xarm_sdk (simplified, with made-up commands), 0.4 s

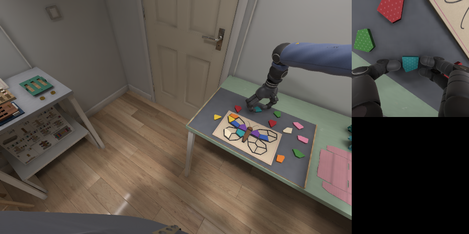R 957 -122 20, 0 0 -100, -51 86 0, 42, tips 0 -34 158, 15 31 160, -15 31 160. Camera 130 30 719, 60 29 -75, 43 -90 0
arm.set_servo_cartesian([957.2, -121.9, 19.6, 179.9, 0.2, -149.5])
arm.set_gripper_position(236)
arm.move_thumb(0.0, -33.5, 158.5)
arm.move_index(15.2, 31.3, 160.4)
arm.move_middle(-15.2, 31.4, 160.1)

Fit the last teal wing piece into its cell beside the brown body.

arm.set_servo_cartesian([957.7, -122.0, 16.1, 179.9, 0.3, -149.6])
arm.move_thumb(0.0, -34.1, 158.5)
arm.move_index(15.2, 31.4, 160.4)
arm.move_middle(-15.2, 31.5, 160.1)
